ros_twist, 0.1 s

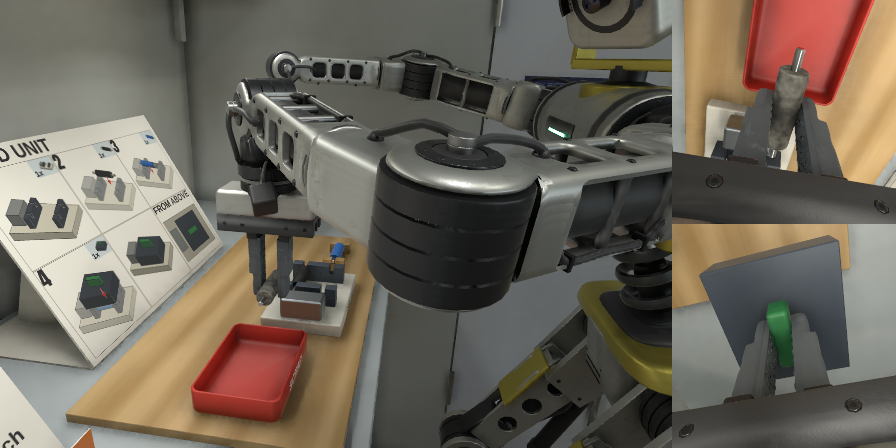R 565 -265 151, 0 0 -100, 100 0 0, 13. L 459 182 118, 0 0 -100, 100 0 0, 19. Base. Camera 308 673 376, 14 -93 -33, -99 -16 3

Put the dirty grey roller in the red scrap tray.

right_twist: {linear: {x: 0.000, y: 0.000, z: 0.000}, angular: {x: 0.00, y: 0.00, z: 0.00}}
right_gripper: {position: 0.000}
left_twist: {linear: {x: 0.024, y: 0.103, z: -0.088}, angular: {x: 0.00, y: 0.00, z: 0.00}}
left_gripper: {position: 0.000}
cmd_vel: {linear: {x: 0.000, y: 0.000}, angular: {z: 0.00}}
